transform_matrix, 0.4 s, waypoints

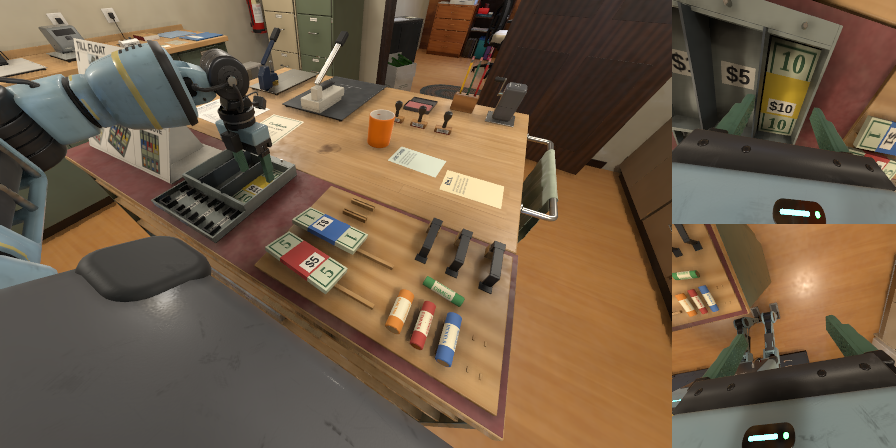R 322 -288 257, 0 0 -100, 0 -100 0, 110. L 488 458 61, 0 -1 -100, 1 -100 1, 78. Base. Head 32 49. Camera 192 41 396, 56 35 -75, 52 -85 0
right matrix: 1.000 0.000 0.001 0.322 0.000 -1.000 0.000 -0.288 0.001 0.000 -1.000 0.257; gripper: 0.110
left matrix: 1.000 0.008 -0.002 0.488 0.008 -1.000 -0.013 0.458 -0.002 0.013 -1.000 0.061; gripper: 0.078
base: 0.000 0.000 0.000
head: 0.551 0.850

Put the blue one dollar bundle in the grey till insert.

left matrix: 1.000 0.009 -0.002 0.488 0.009 -1.000 -0.013 0.457 -0.003 0.013 -1.000 0.071
head: 0.549 0.850
